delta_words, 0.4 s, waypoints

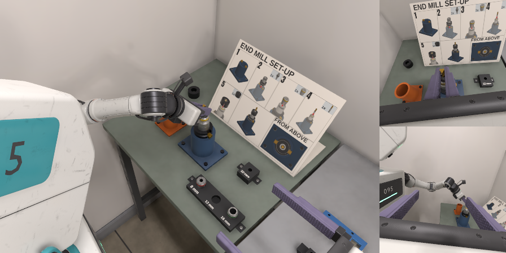R 102 500 230, -65 7 76, 76 1 65, 128. L 40 712 675, 51 67 54, 73 0 -69, 11. Camera 918, -1 76 65, 100 1 0

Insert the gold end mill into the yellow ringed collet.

R right 0 L down 1 tipaway 0 open 19
